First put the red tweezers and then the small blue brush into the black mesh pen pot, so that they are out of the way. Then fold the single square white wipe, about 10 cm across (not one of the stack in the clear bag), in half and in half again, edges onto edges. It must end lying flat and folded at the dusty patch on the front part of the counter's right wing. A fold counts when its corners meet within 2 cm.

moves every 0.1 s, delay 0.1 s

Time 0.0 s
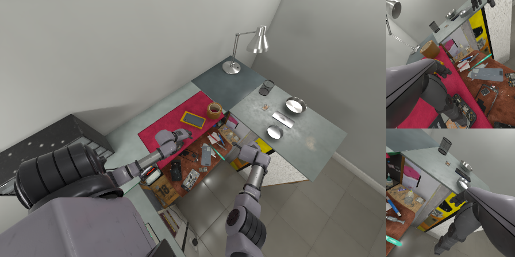C564 R581713311500600500579500562096t515488623i526605624m505606625r484606622l460602603e535630225 L483717329500600500421500438096t515512623i526395624m505394625r484394622l460398603e408651258

hold
Lm500502500
Lm500519499r501511501l500502501
Lm500544485r504542494l505524507
Lm500556462r505564467l511553495
Li500501500m500543456r504553447l512561468
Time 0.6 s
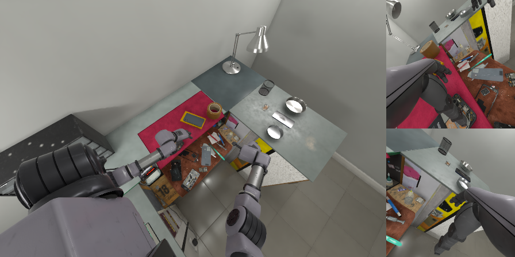C564 R581713311500600500579500562096t515488623i526605624m505606625r484606622l460602603e535630225 L483717329500600500421500438087t515512623i526395624m505426619r486421621l463411608e408651258

Lm500520467r501525456l508541453
Lm500505486r500504477l502513464
Li500499500m500501493r500501493l499499484
Li500501501m500500495r500500495l500499494
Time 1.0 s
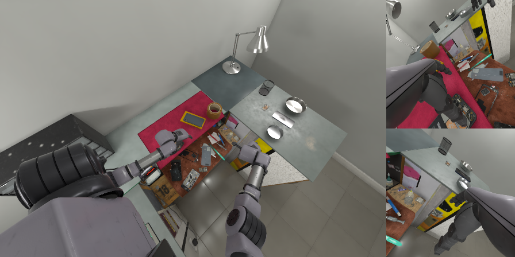C564 R581713311500600500579500562096t515488623i526605624m505606625r484606622l460602603e535630225 L483717329500600500421500438071t515512623i526396625m505457579r489460571l473463564e408651258

R506501494500501499500 L498492498t500497501i499508501l500500496
R515503484500503498500 L495480496t500493501i499512501
R525506473499506497500 L490473493t500490501i499513500l500500499
R534506465499507495500 L487472492501499501500t500489501i499511496
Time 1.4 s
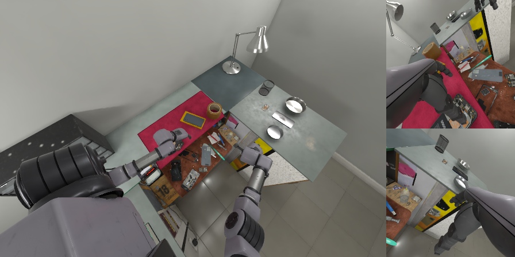C564 R585714306502600500580499559096t515488623i526605624m505606625r484606622l460602603e535632223 L481712328500600500421500438062t515508624i525405626m505457574r489460567l473463560e405650258

R538505459499508494500 L484472491503496504500t500490498i499510491
R538506453498508494500 L481474490505493506500t500489493i499510487
R537503452498508493500 L479476489506491507500t500489489i499509488
R535500451498507493500 L478478490506492508500t500489486i499510493
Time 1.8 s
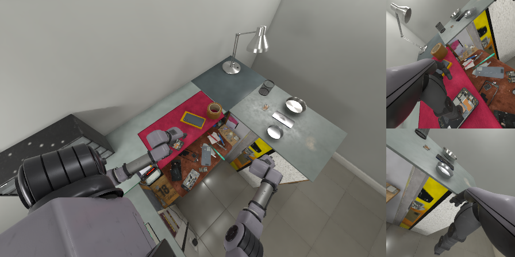C564 R601716288510599497586493550096t515488623i526605624m505606625r484606622l460602603e535640212 L474700324494600505426499433040t515493621i524420615m505457574r489460567l473463560e398646254

R532498450497507492500 L478478490506492508500t500490490i499510497
R530496448497506492500 L478478489506492508500t500490494i499510499
R527492447497506491500 L477478489507491508500t500490498i499506499
R525489446497505491500 L477478489507491509500t500494499i499505499
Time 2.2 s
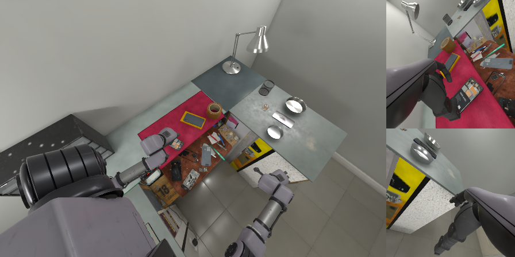C564 R614714266520598492590485542096t515488623i526605624m505606625r484606622l460602603e534647199 L464690320483598513435499424022t515481609i523432610m505457574r489460567l473463560e395644244

R522486447497504491500 L477479489506492509500i500502500
R520483448496504490500 L478479490506492508500t500499500
R516478447496504489500 L479479491506492508500t500499500
R513474448496503489500 L481481491505493507500t500497500
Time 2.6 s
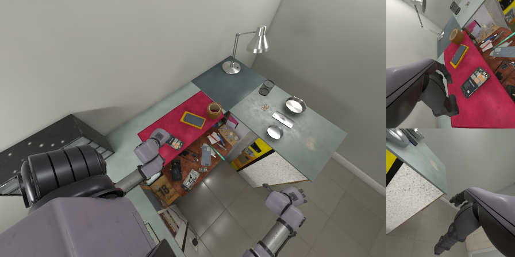C564 R623708244533593486589474537096t515488623i526605624m505606625r484606622l460602603e532652182 L453681316470593519445499417015t515476608i523435610m505457574r489460567l473463560e395641233

R509471451495501489500 L487488494504495505500t500499499i500503499r500500499
R504470457495500490500 L494495498t501494498i500507497m500500498r500500497l500500498
R501473465496500491500 Lt500499500i500501500m500500501r500499500l500499500
R500479475498500493500 Lt500499501i500498501m500500501
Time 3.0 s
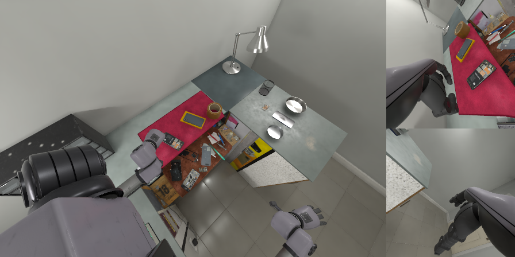C564 R626695223546586480585463538096t515488623i526605624m505606625r484606622l460602603e528654164 L449677314464591521450500414009t516472607i522439608m505457573r489460565l473463559e397639226

R500487485498499496500 Lr500500501l500500501
hold
R500499499 Li500499500
R500500501500501500500
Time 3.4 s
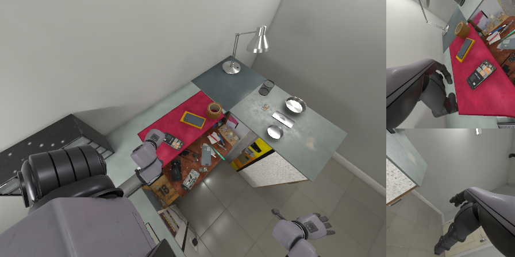C564 R626690218551584478583460540096t515488623i526605624m505606625r484606622l460602603e527653156 L449677314464591521450500414011t516472609i522436610m505457575r489460566l473462560e397640226

hold
hold
hold
B503500499
B510499495
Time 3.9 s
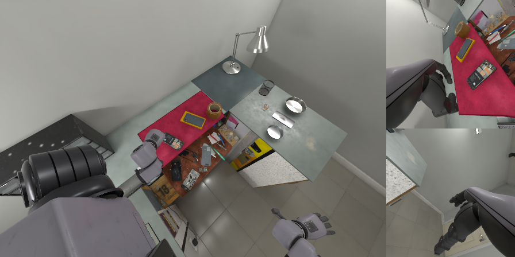C564 R626690218551583478583460539096t515488623i526605624m505606625r484606622l460602603e527653156 L449677314464591521450500414012t516472609i523435610m505457575r489460566l473462560e397640226

B521499489
B532498483
B541498479
B549497475
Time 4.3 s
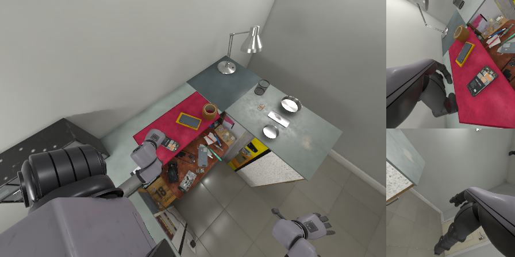C564 R633684221551584479583460540096t515488623i526605624m505606625r484606622l460602603e535647158 L455671315463591521451500413012t516472609i523435610m505457575r489460566l473462560e405634226

B557496471
B563495467
B566495465
B568495464
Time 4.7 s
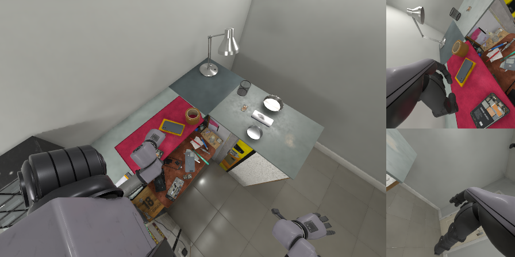C564 R634686225550584478583460538096t515488623i526605624m505606625r484606622l460602603e534649164 L457672322464591522449500414012t516472609i523435610m505457575r489460566l473462560e405635234

B570494464
B568494465
B566495466
B560496468
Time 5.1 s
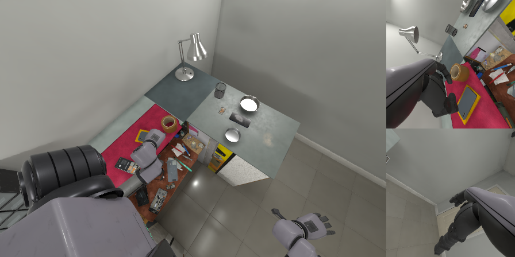C564 R630684227551584479583460540096t515488623i526605624m505606625r484606622l460602603e531647165 L451670322463591521450500413012t516472609i523435610m505457575r489460566l473462560e401633233

R498501499 B555496471
L500500499 B547497476
B539497480
B530498484
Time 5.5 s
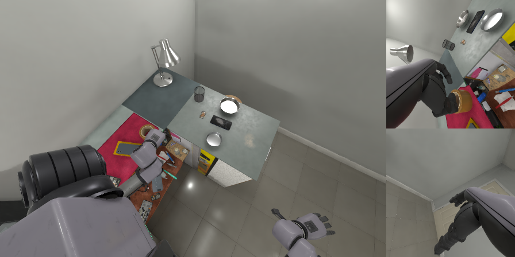C563 R631686225551584479582460540096t515488623i526605624m505606625r484606622l460602603e533649161 L452673318463591521451500413012t516472609i523435610m505457575r489460566l473462560e402636228

B520499489
B509500495
hold
hold
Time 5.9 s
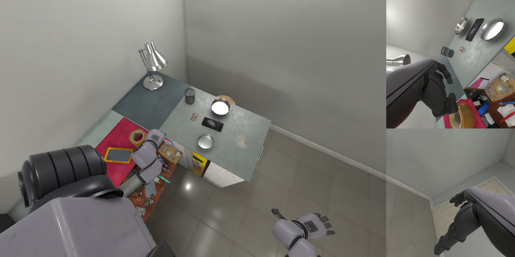C564 R630687222551584479582460540096t515488623i526605624m505606625r484606622l460602603e531651158 L450674315463591521451500413012t516472609i523435610m505457575r489460566l473462560e401637225

hold
hold
hold
R500503500 L500503500
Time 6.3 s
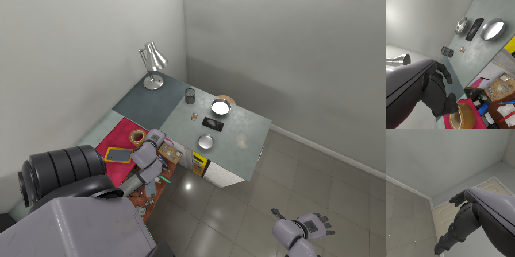C564 R630687222551583479582460540096t515488623i526605624m505606625r484606622l460602603e531651158 L450674315463591521451500413012t516472609i523435610m505457575r489460566l473462560e401637225

R500509500e500508500 L500509500e500509500
R500516500e500517500 L500516500e500517500
R500521500e500522500 L500521500e500522500
R500525500e499521501 L500525500e500521500
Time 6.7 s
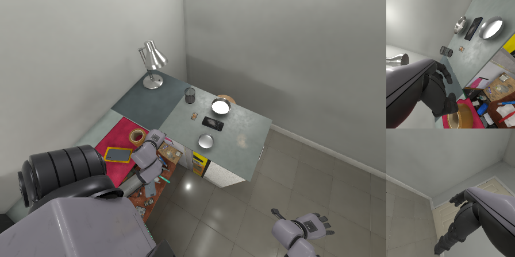C564 R633691225551584479583460540096t515488623i526605624m505606625r484606622l460602603e534653162 L454677319463591521451500413012t516472609i523435610m505457575r489460566l473462560e404640230

R500526500e499522501 L500526500e499521500
R500523500e500522500 L499524500e500521500
R500520500e500521500 L500520500e500521500
R500521500e500521500 L500521500e500522500
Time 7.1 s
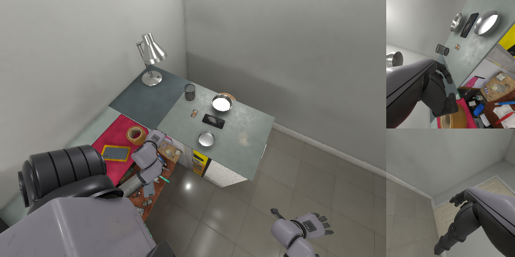C564 R631692223551583479583460540096t515488623i526605624m505606625r484606622l460602603e532654161 L452679317463591521451500413012t516472609i523435610m505457575r489460566l473462560e402640228

R500522500e500522500 L500522500e500522500
R500521500e500522500 L500521500e500522500
R500521500e500522500 L500520500e501522500
R500521500e500521500 L500521500e500521500
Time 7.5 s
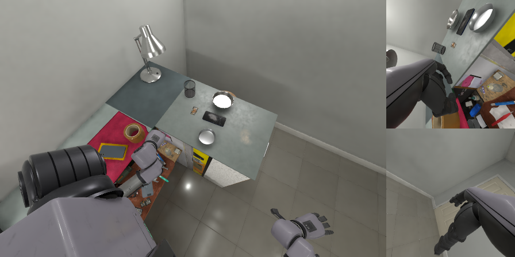C564 R630691221551583478583460539096t515488623i526605624m505606625r484606622l460602603e530652160 L451677317463591521450500413012t516472609i523435610m505457575r489460566l473462560e400638228

R500521500e500521500 L500521500e500521500
R500519500e500521500 L500519500e501521500
R500513500e501519499 L500513500e501520500
Le501512500
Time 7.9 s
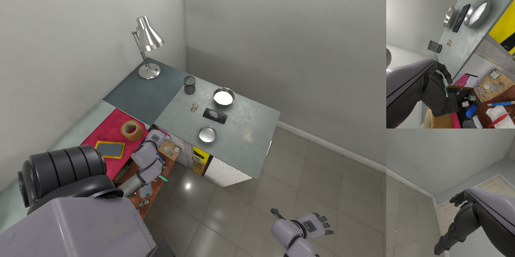C564 R631691221551583478583460539096t515488623i526605624m505606625r484606622l460602603e532653159 L453677316463591521450500413012t516472609i523435610m505457575r489460566l473462560e402639227

hold
R500500500
hold
hold
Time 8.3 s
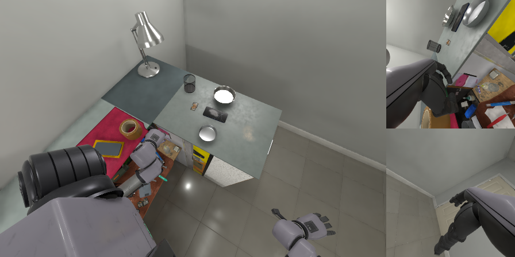C564 R634689220551583479582460541096t515488623i526605624m505606625r484606622l460602603e536652156 L454675312463591521452500412012t516472609i523435610m505457575r489460566l473462560e405638222

L494514498500498499500
L488528497501495498500
L481540496501494498500
L479545495501493497500
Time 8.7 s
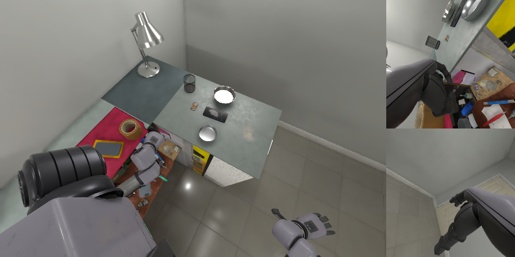C564 R633689220551584479582460541096t515488623i526605624m505606625r484606622l460602603e536652156 L450683311464591520456502410012t516472609i523435610m505457575r489460566l473462560e401636222

L478548494501492497500
L477549494501492497500
L477549494501492497500
L478548495502492497500
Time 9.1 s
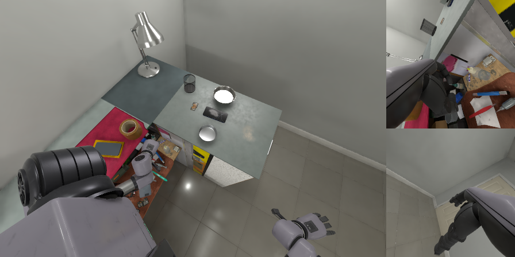C564 R634689220551584479582460541096t515488623i526605624m505606625r484606622l460602603e536652156 L441703309465592517466504406012t516472609i523435610m505457575r489460566l473462560e394632225

L478549495502492497500
L480545495501492497500
L483537495500494497500
L488526497500496498500
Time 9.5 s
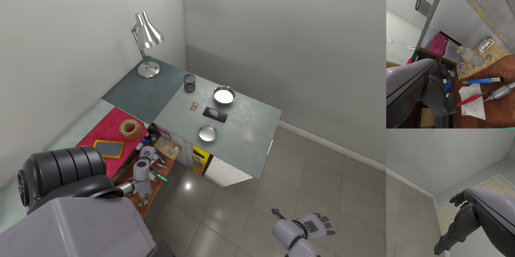C564 R634689220551583479582460541096t515488623i526605624m505606625r484606622l460602603e536652156 L432723306467593515478507403012t516472609i523435610m505457575r489460566l473462560e394634228

L493514498500497499500
L498505500
L500501500500500500500
hold
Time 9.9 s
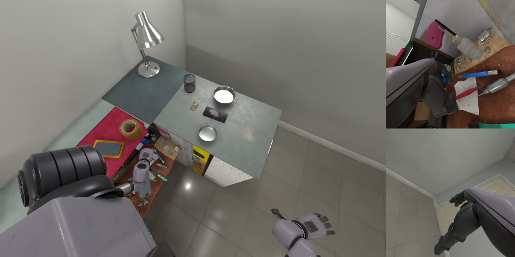C564 R634689220551583479582460541096t515488623i526605624m505606625r484606622l460602603e536652156 L430729306468594514481508402012t516472609i523435610m505457575r489460566l473462560e395635230

hold
L491510505
L481520511
L478523513
L483520510
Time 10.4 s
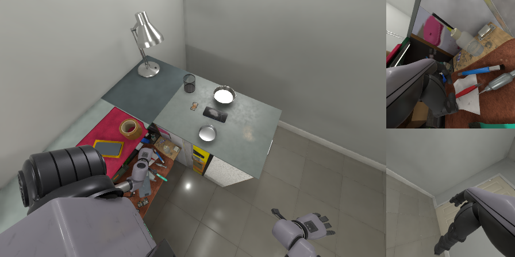C564 R634689220551583479582460541096t515488623i526605624m505606625r484606622l460602603e536652156 L426733308467594514481508402012t516472609i523435610m505457575r489460566l473462560e394636234

L489519505
L494517503
L497510502
hold
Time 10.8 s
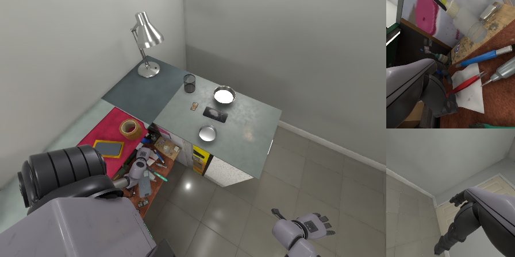C564 R634689220551583479582460541096t515488623i526605624m505606625r484606622l460602603e536652156 L421741311468594514481508402012t516472609i523435610m505457575r489460566l473462560e395638239

L500500500
hold
hold
L500502500
L500503500
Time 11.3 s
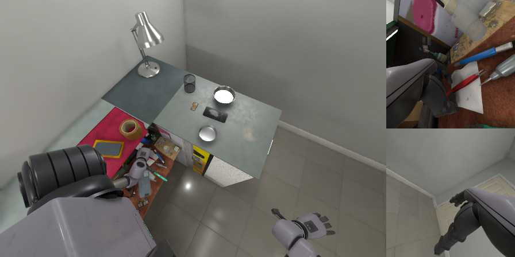C564 R634689220551583479582460541096t515488623i526605624m505606625r484606622l460602603e536652156 L420742311468594514481508402012t516472609i523435610m505457575r489460566l473462560e395638240

L500504500
L500504500
L500500500
hold
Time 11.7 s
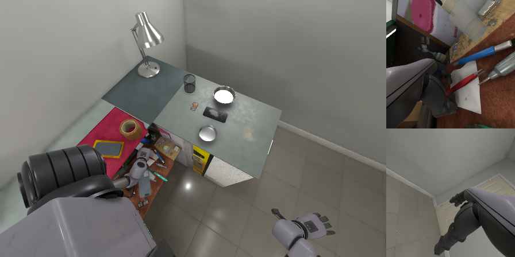C564 R634689220551583479582460541096t515488623i526605624m505606625r484606622l460602603e536652156 L420743311468594514480508402012t515472608i523435609m505457575r489460566l473462560e396639240

hold
L500500500
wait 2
Lt500498500i500502500
Lt500495500i499505500
hold
L500501500i499505500
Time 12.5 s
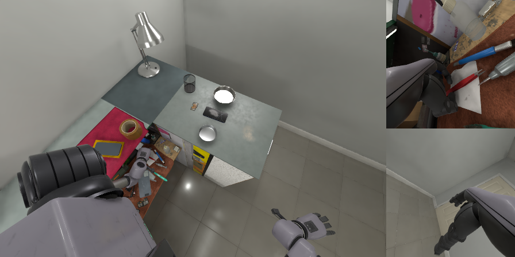C564 R634689220551583479582460541096t515488623i526605624m505606625r484606622l460602603e536652156 L420742311468594514481508402009t515471608i522437610m505457575r489460566l473462560e396639240

Lt500498500i499505500
Li499505500
Lt500498500i499505500
L499502499t500497500i499505500
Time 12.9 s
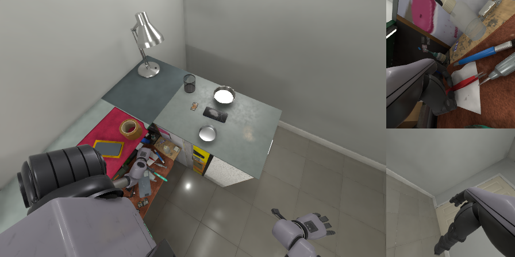C564 R634689220551583479582460541096t515488623i526605624m505606625r484606622l460602603e536652156 L420743311468594514481508402002t515467608i522443610m505457575r489460566l473462560e396639240

Lt500496500i499505500
L499501499t501501500i500501500
L499501498500500500500t501498499i500503498m500500499l500500499
Lt501495498i499505497m500500497r500500497l500500497
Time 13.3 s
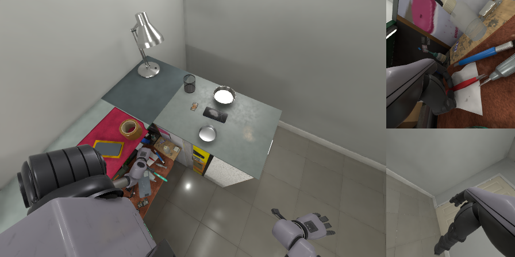C564 R634689220551583479582460541096t515488623i526605624m505606625r484606622l460602603e536652156 L420743311468594514481508402000t515465609i521446610m505457575r489460566l473462560e396639240

hold
Lm500500497r500500497
Lm500500497r500500497l500500498
Lm500500497l500500498
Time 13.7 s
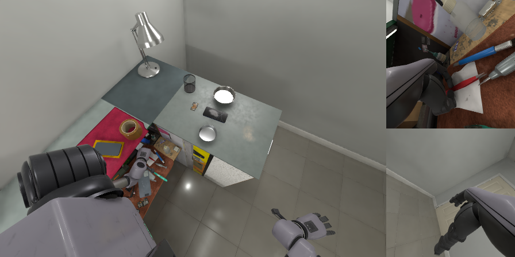C564 R634689220551584479582460541096t515488623i526605624m505606625r484606622l460602603e536652156 L420743311468594514480508402000t515465608i521446609m505457571r489460563l473462557e396639240

Lm500500497r500500497l500500498
Lm500500497r500499497l500500498
hold
Lm500500497l500499498
Lm500499498r500499499
hold
